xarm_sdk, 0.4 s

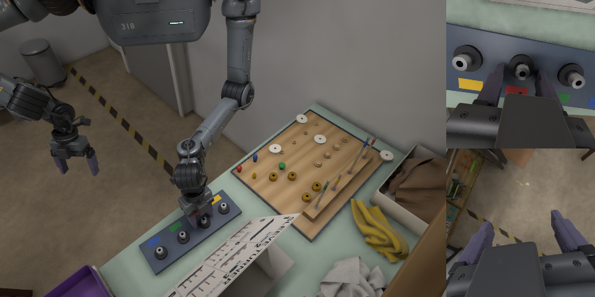R 303 -301 893, 25 -5 -97, -18 -98 0, 94. L 459 77 784, 13 8 -99, 53 -85 0, 52. Base. Camera 874 127 1632, -63 4 -77, 9 100 -2
right.set_servo_cartesian([303.0, -301.3, 893.3, 180.0, -14.7, -10.1])
right.set_gripper_position(850)
left.set_servo_cartesian([458.5, 77.4, 783.7, -180.0, -8.9, 31.9])
left.set_gripper_position(472)
base.move(0.0, 0.0, 0.0)

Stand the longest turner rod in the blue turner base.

right.set_servo_cartesian([303.0, -301.0, 893.1, 180.0, -14.7, -10.1])
left.set_servo_cartesian([426.3, 70.6, 815.6, -179.7, -9.6, 32.9])
left.set_gripper_position(499)
base.move(-0.2, 0.1, 0.0)
